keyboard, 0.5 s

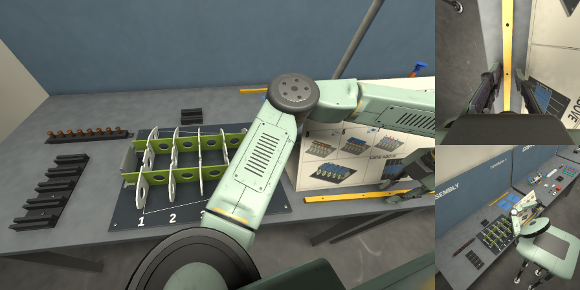R 497 440 210, -1 100 0, -8 0 100, 27. Base. Head -17 49. Camera 452, 0 75 66, 100 0 0

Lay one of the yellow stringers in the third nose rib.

> f1 x27
